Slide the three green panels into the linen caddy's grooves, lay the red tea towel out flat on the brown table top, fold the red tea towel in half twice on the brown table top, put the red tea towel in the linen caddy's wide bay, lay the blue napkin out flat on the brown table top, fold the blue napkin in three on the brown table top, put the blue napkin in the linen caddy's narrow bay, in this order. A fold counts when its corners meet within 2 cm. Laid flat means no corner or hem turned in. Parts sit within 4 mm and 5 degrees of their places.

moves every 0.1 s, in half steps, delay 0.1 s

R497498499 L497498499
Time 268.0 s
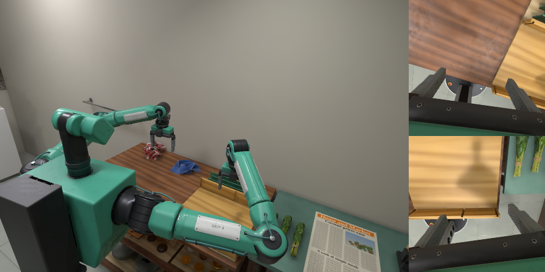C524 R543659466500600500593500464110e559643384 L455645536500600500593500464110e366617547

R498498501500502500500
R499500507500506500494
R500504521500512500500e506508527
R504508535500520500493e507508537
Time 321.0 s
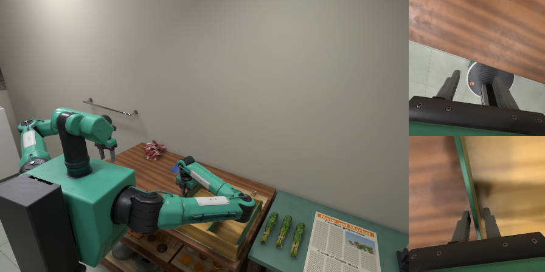C524 R488708516500600500586500450025e550662446 L379666534500600500593500463060e287625532

R499436498
R501426497
R501424493500498500503
R504430479
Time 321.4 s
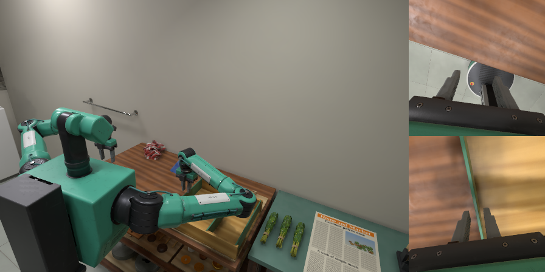C524 R488694515500600500587500450025e551656448 L379666534500600500593500463060e287625532

R509436463500500500509e517456481
R514448448
R516456438500500500505
R515460437
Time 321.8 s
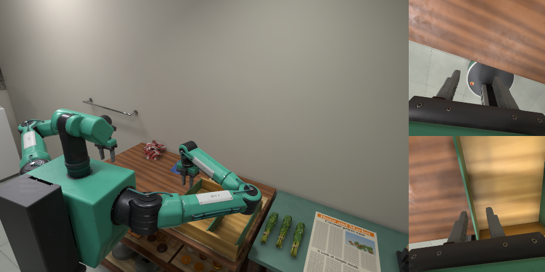C524 R491684507500600500587500450039e554649443 L379666534500600500593500463060e287626532

R512466440
R509472456
R507482471
R501490486
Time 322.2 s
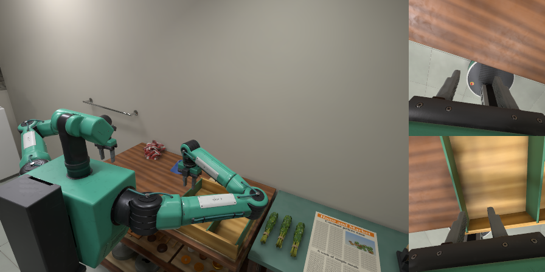C524 R493677497500600501587500450039e557646434 L379666534500600500593500463060e287626532

R500496496500500500505
hold
hold
R499500498500500500497
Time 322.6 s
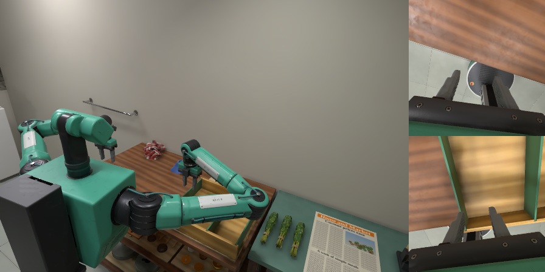C524 R494676496500600500587500450044e558645433 L379666534500600500593500463060e288626532

hold
hold
hold
B500502500
B501509498
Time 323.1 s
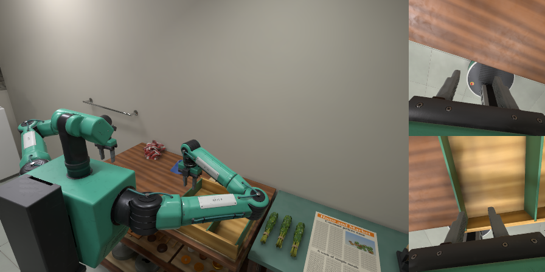C524 R494677496500600500587500450041e558646433 L379666534500600500593500463060e288626532

B503519495
B504530493
R492496502 B505539492
B507547490
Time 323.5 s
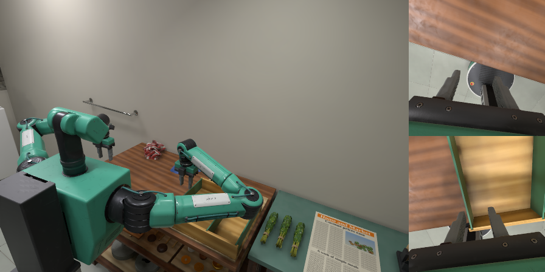C524 R487677499500600500586501449041e551646434 L373666539500600500593500462060e282626537

B508554488
B508561486
B509565485
B510568485
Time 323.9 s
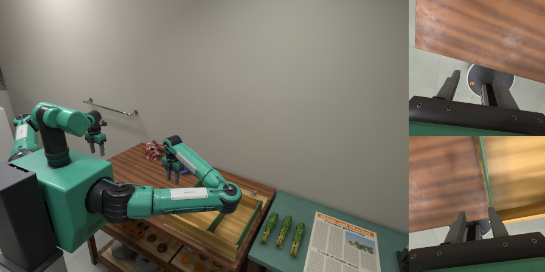C524 R469677507500600500584500446041e532646440 L357666552500600500591500459060e267626552

B510568485
B510568485
B509567485
B509563486
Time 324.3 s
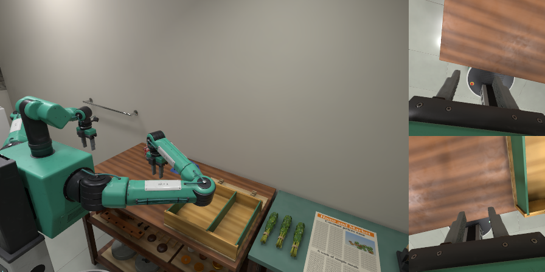C524 R447676519500600500581500442041e508646449 L337666568500600500589500455060e248626573

B508558487
B507552489
R502500496 B506544490
B505534492
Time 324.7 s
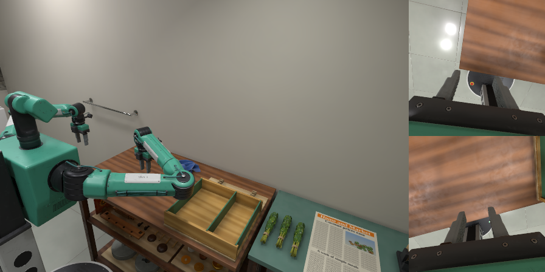C524 R430676529500600500579500439041e487646457 L322666583500600500587500451060e232626591

B504525494
B502515497
hold
hold
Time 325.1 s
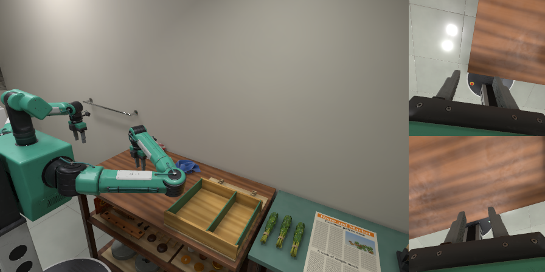C524 R423676533500600500578500438041e478646461 L316666588500600500587500450060e226626600

hold
hold
hold
hold
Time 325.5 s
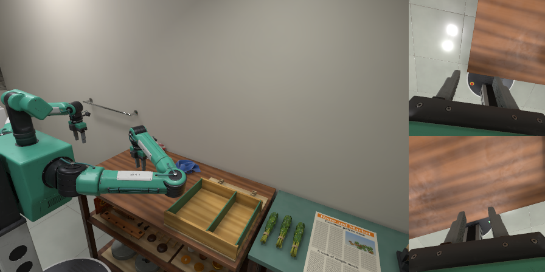C524 R424676533500600500578500438041e478646461 L317666588500600500587500450060e225626600

hold
hold
L506502503500498500503
L516504512501496497496
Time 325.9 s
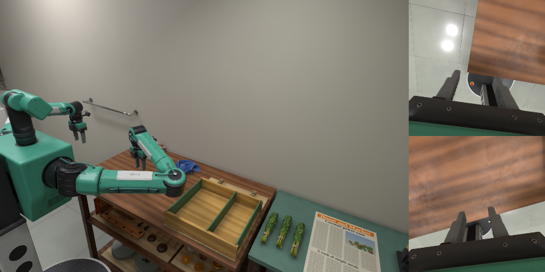C524 R424676533500600500578500438041e478646461 L317666588500600500587500450060e225626600

L533510525500490496500
L548516537499486494495
L562520545498484492500
L570522550499482489496
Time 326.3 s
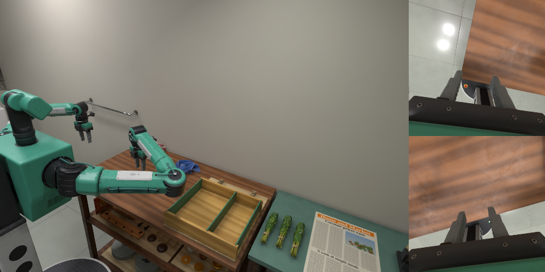C524 R424676533500600500578500438041e478646461 L325669595503600499590497457052e230627602

L570524555499480489500e549508518
L571524556500480488495
L572522554500480488500
L572522554500480488497
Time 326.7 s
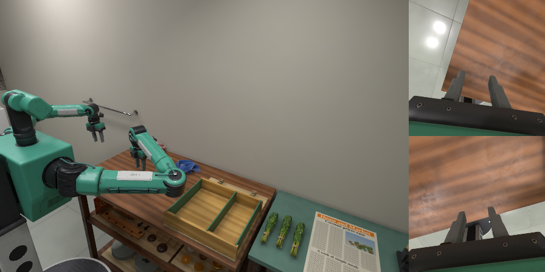C524 R424676533500600500578500438041e478646461 L340674607511599499595489471043e240629606

L571522556500480488500
L572522558499480489496
L572522558499480489500
L572522554500480488495e558512509
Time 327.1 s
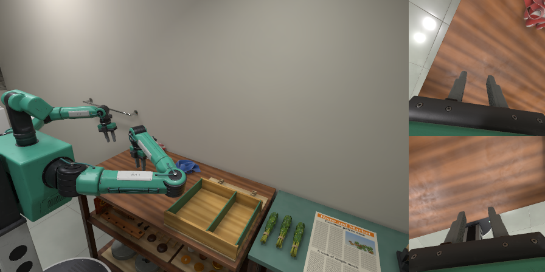C524 R424676533500600500578500438041e478646461 L356680619518598500597482485036e252633609

L572520554500480488500
L573520555500480488496
L573522555500478488500
L573522555500480488496
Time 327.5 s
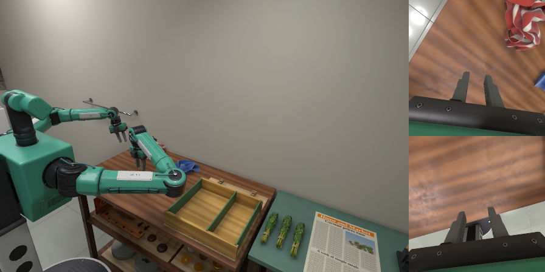C524 R424676533500600500578500438041e478646461 L371685631525597502597475500027e264636611

L571520556500480488500
L568522556499480489500
L565534550500482491500
L559548540501486493500
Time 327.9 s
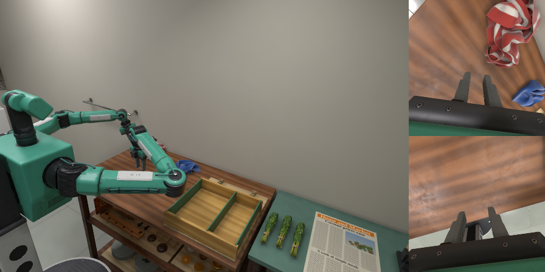C524 R424676533500600500578500438041e478646461 L386690643531595505594468514023e279640611

L543560524502492495500
L527558512502498496503
L515544506
L510526501502500499495
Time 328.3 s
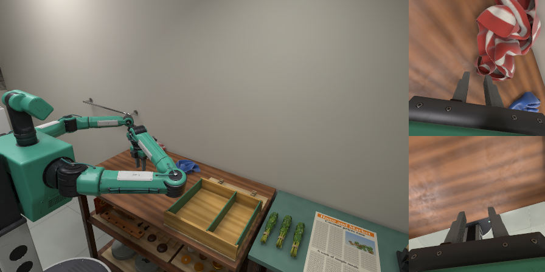C524 R424677533500600500578500438041e478646461 L395703648534594506592466518026e289646609

hold
L499502498
hold
hold
hold
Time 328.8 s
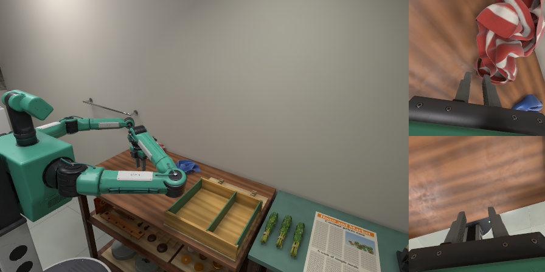C524 R424676533500600500578500438041e478646461 L396705648534594507592466518021e291648608

hold
hold
hold
L497496499
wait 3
L499502498
L499506498
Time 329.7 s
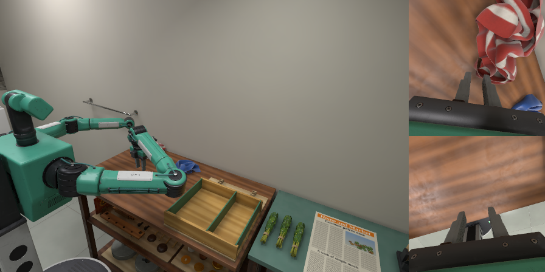C524 R424677533500600500578500438041e478646461 L396705648534594507592466518021e291648608

L502512499
L503518498
L505526497
L508530498
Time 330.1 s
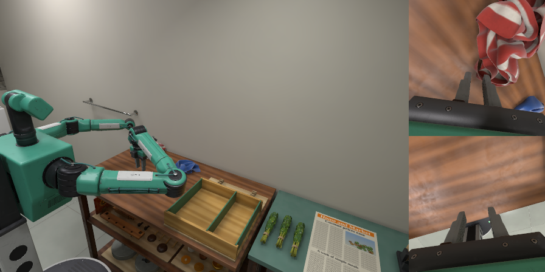C524 R424677533500600500578500438041e478646461 L397708648534594507592466518021e292650608

L508530498
L509528500
L509528500
L507530501
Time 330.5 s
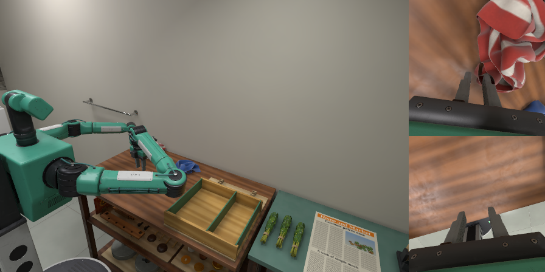C524 R424676533500600500578500438041e478646461 L399715648534594507592466518021e295653607

L505526502
L507522501
L504514500
L500508500
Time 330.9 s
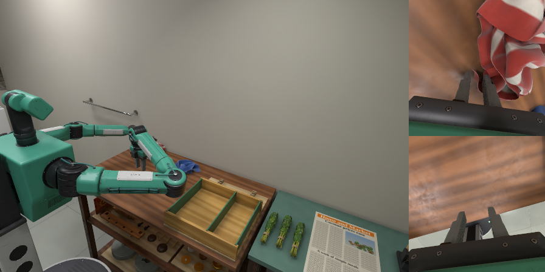C524 R424676533500600500578500438041e478646461 L401721649534594507592466518021e299656605

L497502499
hold
hold
L497498499500500500489
hold
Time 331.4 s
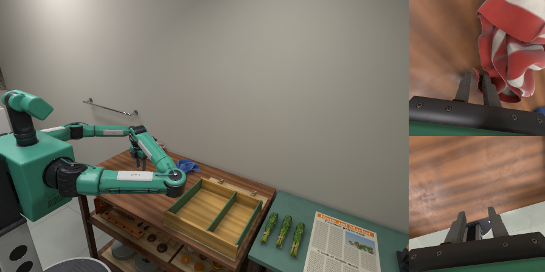C524 R424676533500600500578500438041e478646461 L401722649534594507592466518021e299657605

hold
hold
L498498497500500500495
L498498497500500500495
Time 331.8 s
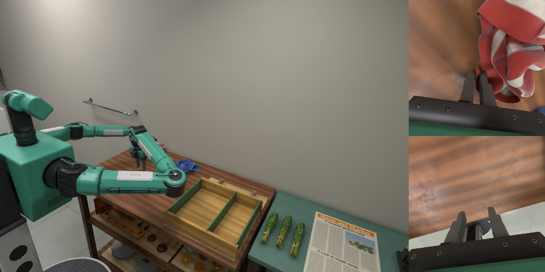C524 R424677533500600500578500438041e478646461 L401722649534594507592466518010e299657605

hold
hold
L497498499
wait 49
L496490498
L493480495
L489466493
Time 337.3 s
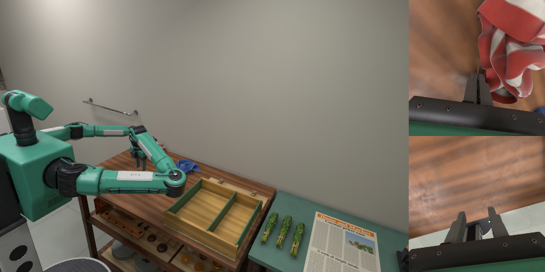C524 R424677533500600500578500438041e478646461 L401721649533594507592466518003e299657605

L486454492
L486440487
L482432485
L481430483
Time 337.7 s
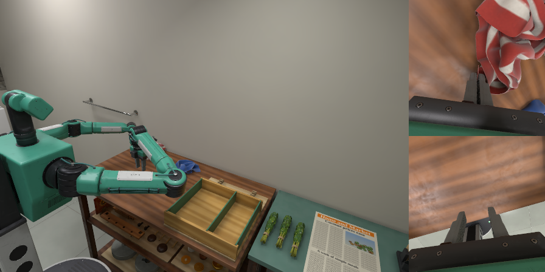C524 R424677533500600500578500438041e478646461 L399712647533594507592466518003e295652607

L482430485
L483432482
L482432480499498498500e478464506
L483430478501496497500
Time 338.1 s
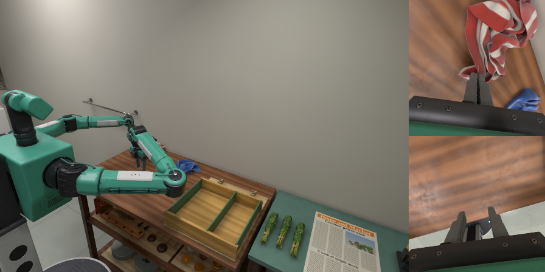C524 R424677533500600500578500438041e478646461 L396698644533594507592466518002e289645609

L483430475502496496500
L485434474502496496500
L484432477502496496500
L486434476502496496500
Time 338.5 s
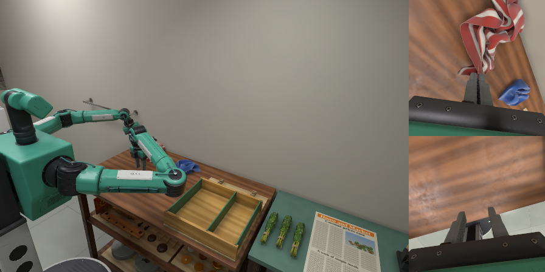C524 R424677533500600500578500438041e478645460 L393684639536593510591463520002e283637610

L485434474502496496500
L485434474502496496500
L485434474503496498500
L485434474503496498500
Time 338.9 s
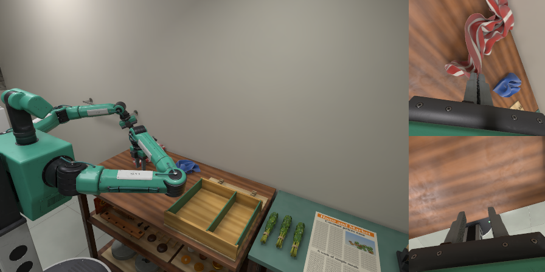C524 R424677533500600500578500438041e478645460 L390670634538592513589460522002e278631610

L487434473502496496500
L487434473502496496500
L487432473502496496500
L485432474502496496500
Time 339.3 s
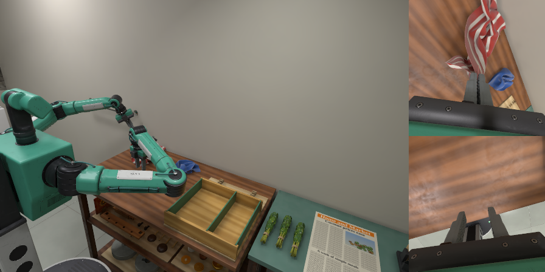C524 R424677533500600500578500438041e478645460 L388656628539590516587458524002e275624610

L485432474502496496500e492464493
L485434474502496496500
L485432474502496496500
L487432473502496496500
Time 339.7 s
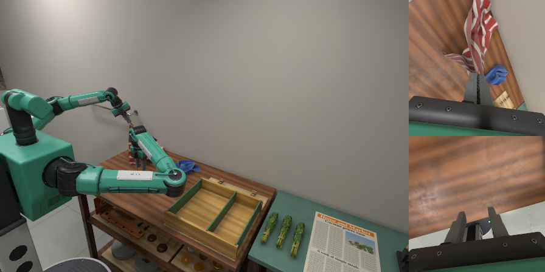C524 R424677533500600500578500438041e478645461 L385642623541589520585455526002e272617609

L487434473502496496500
L488440475503496498500
L488446479502496499500
L491462484
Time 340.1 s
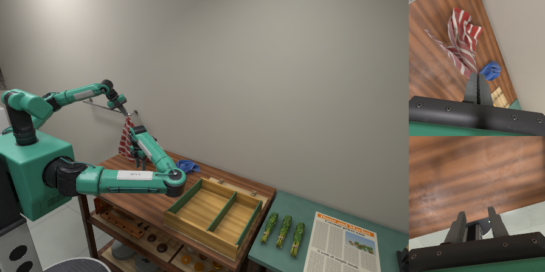C524 R424676533500600500578500438041e478645461 L383628618542588523584452527002e271610607

L492478491501498497500
L495490496
L496494498
hold
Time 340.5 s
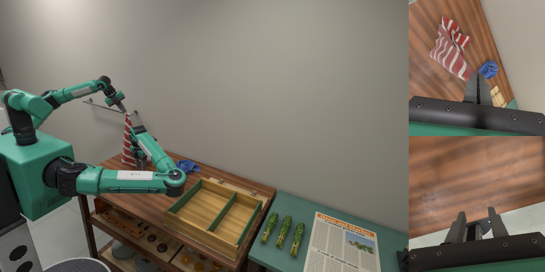C524 R424677533500600500578500438041e478645461 L382623616543587524583451528002e270608606

hold
hold
hold
hold
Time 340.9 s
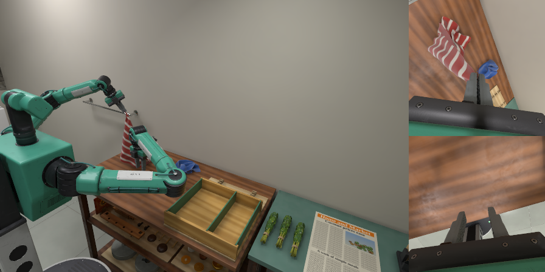C524 R424677533500600500578500438041e478645461 L382623616543587524583451528002e270607606

hold
hold
hold
hold
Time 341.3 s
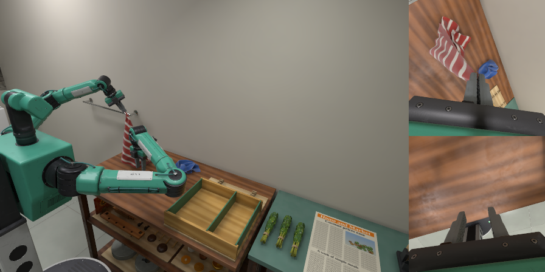C524 R424677533500600500578500438041e478645461 L382623616543587524583451528002e271607606

hold
hold
hold
hold
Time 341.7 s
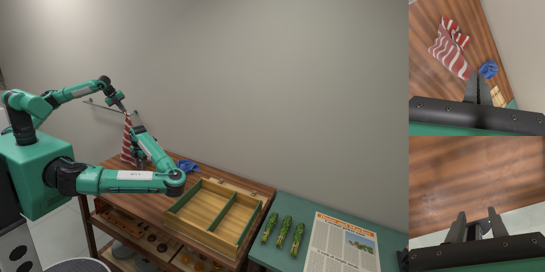C524 R424676533500600500578500438041e478645461 L382623616543587524583451528002e271607606

hold
hold
hold
hold
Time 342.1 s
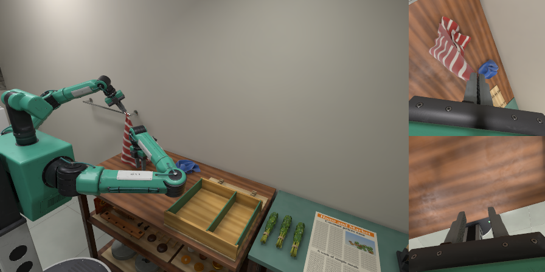C524 R424676533500600500578500438041e478645461 L382623616543587524583451528002e271607606

hold
hold
hold
hold
hold
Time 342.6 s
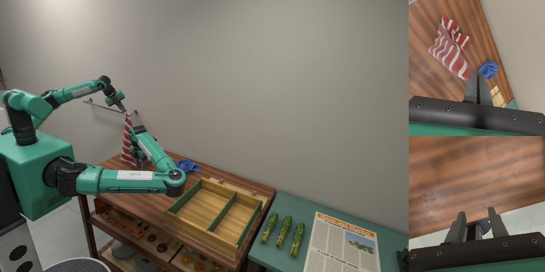C524 R424676533500600500578500438041e478645461 L382623616543587524583451528002e271607606

hold
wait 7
R497496499 L497496499
R497488499e499494503 L497488499e503488498
R497478499e499482503 L498478497e503478498
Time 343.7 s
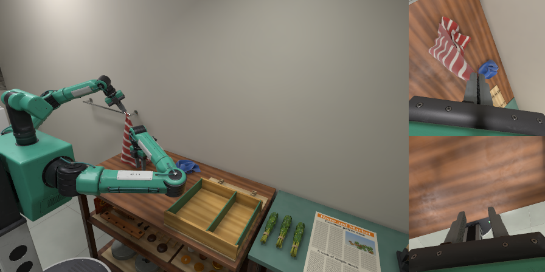C524 R424676533500600500578500438041e478645461 L382623616543587524583451528002e271607606

R499468498e499472503 L498468497e504470500
R498462497e499464503 L496462498e504464500
R497454499e499460503 L497454499e504460500
R497446499e498456505 L497446499e507456501
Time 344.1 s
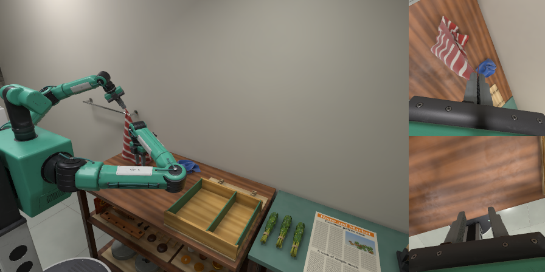C524 R424669533500600500578500438041e478639461 L382615616543587524583451528002e270601606

R497448499e500456504 L497448499e507456501
R498456497e499458503 L497454499e504458500
R498458497e499462503 L496458498500500500500e504462500
R497460499e499464503 L496460498e504464500
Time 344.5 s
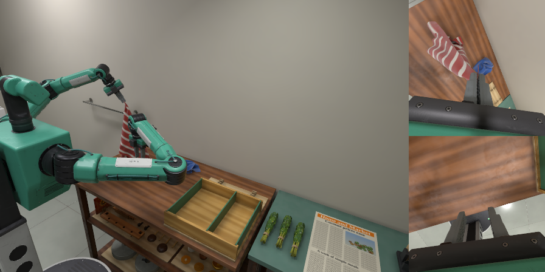C524 R424659533500600500578500438041e478630461 L382605616543587524583451528002e271591606

R497462499e500464504 L499462498e505466502
R497462499e499464503 L497462499e504464502
R499458498e499460503 L497458499e503460501
R497458499e499460503 L496458498e503460501
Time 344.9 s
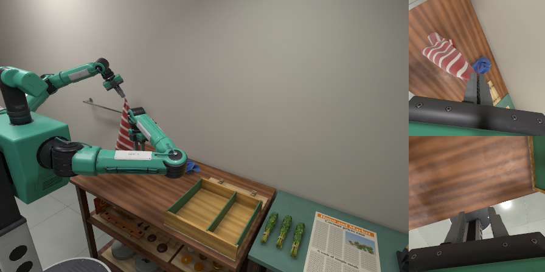C524 R424651533500600500578500438041e478622461 L382597616543587524583452528002e271583606

R497456499e499460503 L496456498e504460500
R497456499e499460503 L497456499e504462500
R498462497e499464503 L497462499e505466502
R499460498e499464503 L498460497e505464502
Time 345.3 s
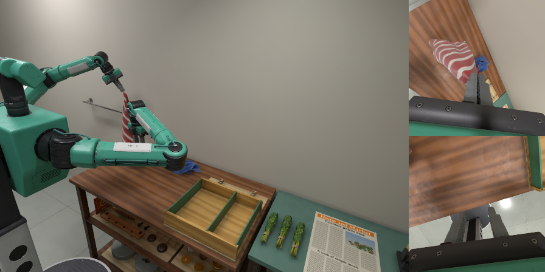C524 R424642533500600500578500438041e478613461 L382588616543587524583451528002e271574606

R497458499e499462503 L496458498e503462501
R497456499e500460504 L496456498e504460500
R496458498e499462503 L497458499e504464500
R496462498e499464503 L497460499e505466502
